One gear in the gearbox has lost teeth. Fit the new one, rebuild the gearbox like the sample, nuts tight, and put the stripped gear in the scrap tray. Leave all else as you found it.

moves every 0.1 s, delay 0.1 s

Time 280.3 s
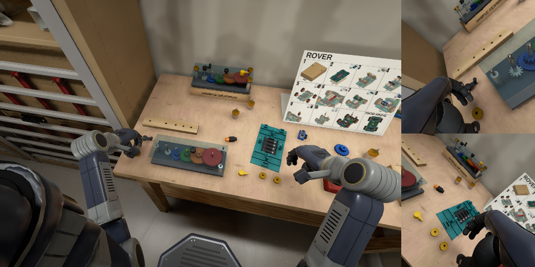C555 R571635311500600500495500600036t515521624i524572626m506572625r490540566l479539559e549632233 L434657344499600500479500402038t515480625i524427625m506427625r490459566l479461559e451632251 E512555

L509472499
L518476498
L525480497
L528483497
L529485497
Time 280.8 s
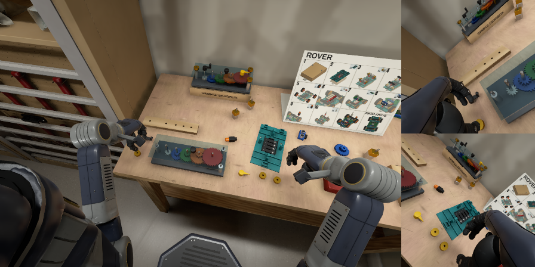C555 R571635311500600500495500600036t515521624i524572626m506572625r490540566l479539559e549632233 L445644343500600500479500402038t515480625i524427625m506427625r490459566l479461559e445632252 E512555

L530491496
L532497496
L534500496
L535500495
L535500494
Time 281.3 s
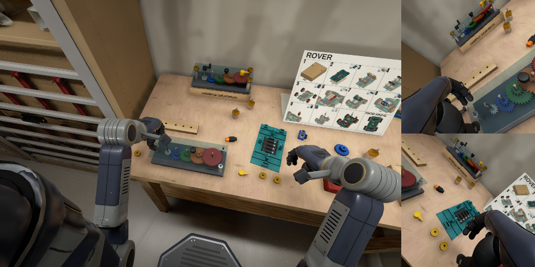C555 R571635311500600500495500600036t515521624i524572626m506572625r490540566l479539559e549632233 L463642341499600500479500402038t515480625i524427625m506427625r490459566l479461559e447632252 E512555

L535500495
L534500495e484499511
L532500495
L531500495
L532500495
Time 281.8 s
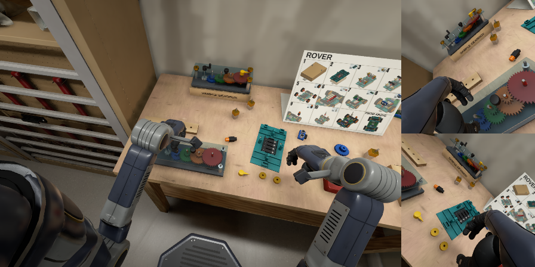C555 R571635311500600500495500600036t515521624i524572626m506572625r490540566l479539559e549632233 L482642339499600500479500402038t515480625i524427625m506427625r490459566l479461559e439632258 E512555

L526501497
L518504498
L509506499
L503507499
L500506499
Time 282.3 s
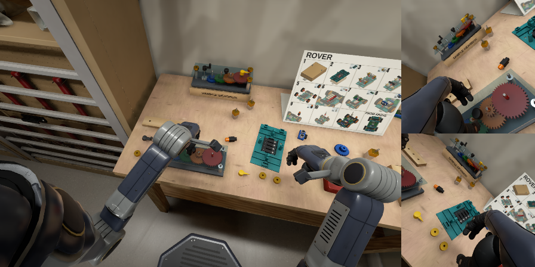C555 R571635311500600500495500600036t515521624i524572626m506572625r490540566l479539559e549632232 L491645338499600500479500402038t515480625i524427625m506427625r490459566l479461559e437631263 E512555

L499505499
hold
hold
hold
L500500499
L500502499
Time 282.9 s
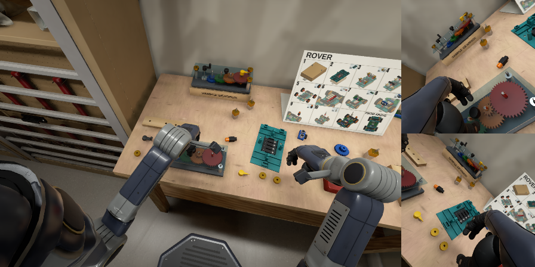C555 R571635311500600500495500600036t515521624i524572626m506572625r490540566l479539559e549632232 L491646338500600500479500402038t515480625i524427625m506427625r490459566l479461559e438631261 E512555

L500504499
L500504499
L500504498
L500504498
L500504499
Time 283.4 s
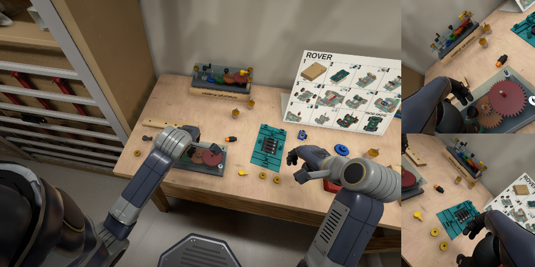C555 R571635311500600500495500600036t515521624i524572626m506572625r490540566l479539559e549632232 L491649338500600500479500402038t515480625i524427625m506427625r490459566l479461559e440632258 E512555

L499503499
hold
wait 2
Lt500491500i500508500m500508500
Lt500487500i500512500m500512500
Lt500491500i500509500m500508500
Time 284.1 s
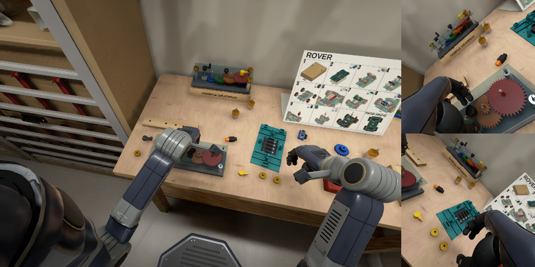C555 R571635311500600500495500600036t515521624i524572626m506572625r490540566l479539559e549632232 L491650338500600500479500402030t515476625i524431625m506431625r490459566l479461559e441632257 E512555

Lt501489497i499505499m500505498r500500499
Lt502478492i498509497m500509496r500500497l500500498
Lt504467485i497516494m499515493
Lt504467484i498518493m499516493r500500497l501500497
Lt505466483i498519492m499516492r500500497
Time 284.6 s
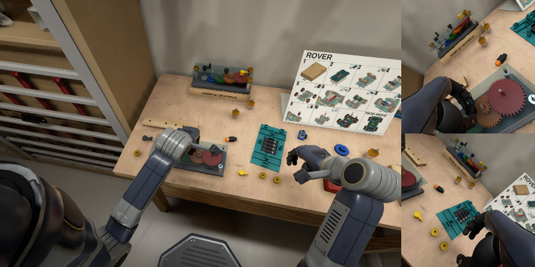C555 R571635311500600500495500600036t515521624i524572626m506572625r490540566l479539559e549632233 L491650338500600500479500402013t515466623i523438625m506439624r490459563l478461557e442632257 E512555

Lt504469486i497518493m500514494l501499498
Lt504468485r500500497l500499498
Lt504467484i496518493m500514494l500500498
Lt503473488i498515494m500510495r500499497l500500498
Lt503477491i498513495m500508496r500499497l500499498
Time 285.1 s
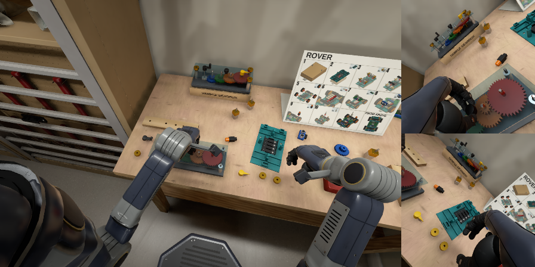C555 R571635311500600500495500600036t515521624i524572626m506572625r490540566l479539559e549632233 L491650338500600500479500402012t515466623i524438625m505441624r490459559l479460554e442632257 E512555

Lt503476490i497514495m500509496l500499498
Lt503474490r500499498l500499498
Lt503475490
L501499499r500499499l500499499
L501498499
L500497499
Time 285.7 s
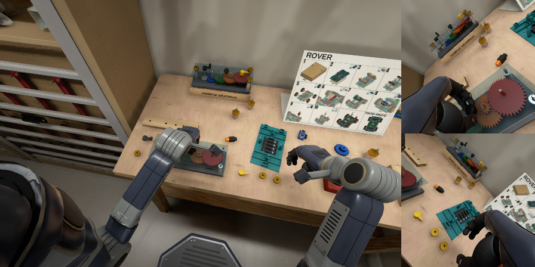C555 R571635311500600500495500600036t515521624i524572626m506572625r490540566l479539559e549632233 L491649338499600500479500402012t515466624i523438625m505440624r490458556l478458551e441632257 E512555

Lt502476490i498514495r499499500
L500497499
L500496499
L500496499
L500497499
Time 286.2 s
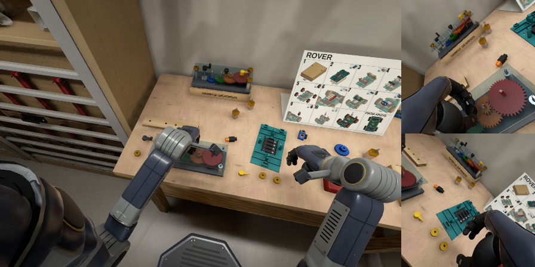C555 R571635311500600500495500600036t515521624i524572626m506572625r490540566l479539559e549632233 L491648338500600500479500402012t515466624i524438625m505440624r490457556l478458551e440632259 E512555

hold
L501498499
hold
hold
L501498498t502477491m500509496
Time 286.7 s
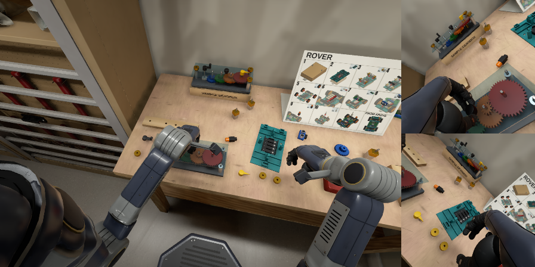C555 R571635311500600500495500600036t515521624i524572626m506572625r490540566l479539559e549632232 L491648338500600500479500402012t515466624i524438625m505440624r490457556l478458551e440632259 E512555

L501497498
L501497497
L501497497
L501496498
L501495499t503478491
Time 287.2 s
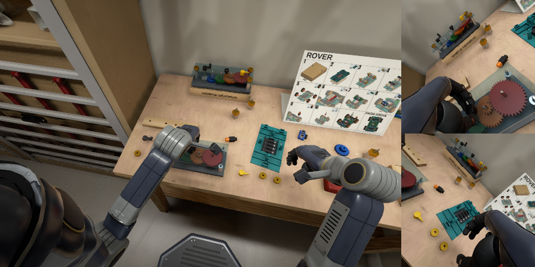C555 R571635311500600500495500600036t515521624i524572626m506572625r490540566l479539559e550632232 L491647338499600500479500402012t514466624i524438625m505440625r490457556l478458551e440632260 E512555

L502495498
L502495498
L502495498e494498507
L502495497t503477491m500510495
L501495498
